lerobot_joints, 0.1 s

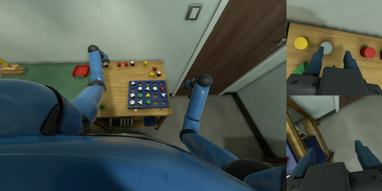R joints 0 17 113 0 -104 0, 586 -214 880, 43 0 -90, 0 -100 0, 94. L joints 30 47 56 7 -74 -15, 712 548 856, 48 13 -87, 27 -96 0, 49. Torso joints 577. Base. Camera 95 17 1486, 48 13 -87, 25 -97 0
{"right_j1.pos": -0.3, "right_j2.pos": 17.1, "right_j3.pos": 112.9, "right_j4.pos": -0.4, "right_j5.pos": -104.3, "right_j6.pos": 0.2, "right_grip.pos": 100, "left_j1.pos": 30.0, "left_j2.pos": 46.6, "left_j3.pos": 55.7, "left_j4.pos": 7.5, "left_j5.pos": -73.7, "left_j6.pos": -14.8, "left_grip.pos": 52, "t1.pos": 577.2, "forward.pos": 0.0, "left.pos": 0.0, "turn_left.pos": 0.0}

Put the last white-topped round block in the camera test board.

{"right_j1.pos": -0.2, "right_j2.pos": 17.1, "right_j3.pos": 112.9, "right_j4.pos": -0.3, "right_j5.pos": -104.3, "right_j6.pos": 0.1, "right_grip.pos": 100, "left_j1.pos": 31.3, "left_j2.pos": 51.0, "left_j3.pos": 46.1, "left_j4.pos": 8.4, "left_j5.pos": -67.5, "left_j6.pos": -16.2, "left_grip.pos": 52, "t1.pos": 577.2, "forward.pos": -0.1, "left.pos": -0.1, "turn_left.pos": 0.0}
